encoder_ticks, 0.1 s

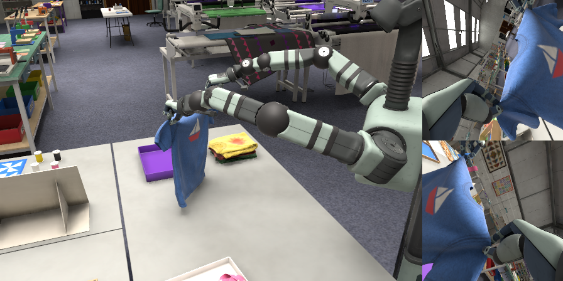R joints 124 21 37 60 7 -13 -63, 758 -169 402, 50 0 -87, 71 57 41, 0, tips 13 32 103, 14 44 104, 6 38 53, -8 36 47. L joints 116 24 62 60 25 -3 -76, 758 144 402, 50 0 -87, -75 50 -43, 0, tips 14 -32 103, 14 -46 104, 6 -37 53, -8 -36 47. Torso joints 798. Base. Camera 102 1136 893, 40 -81 -44, -90 -43 -3
3456,2283,2466,2726,2124,1900,1331,0,13,32,103,14,44,104,6,38,53,-8,36,47,3367,2324,2753,2732,2333,2013,1186,0,14,-32,103,14,-46,104,6,-37,53,-8,-36,47,798,0,0,2048

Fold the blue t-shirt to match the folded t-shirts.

3469,2310,2460,2802,2117,1951,1324,0,14,43,99,16,34,100,6,38,53,-8,36,47,3353,2364,2782,2806,2341,2068,1171,0,14,-43,99,16,-35,99,6,-37,53,-8,-36,47,799,0,0,2048
